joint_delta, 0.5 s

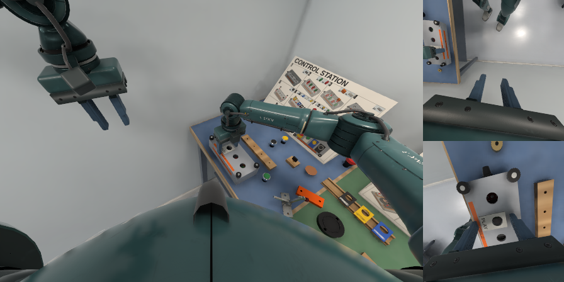R joints 70 20 -87 79 -108 82 31, 496 -67 925, 0 0 -100, 48 -88 0, 69. L joints -28 136 40 121 -54 73 -108, 362 216 1194, 0 0 -100, -34 94 0, 33. Torso joints 507. Base. Head 0 50. Camera 106 0 1430, 64 0 -77, 0 -100 0

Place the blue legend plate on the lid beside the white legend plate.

R513512507524509516508501 B500500500 E499500
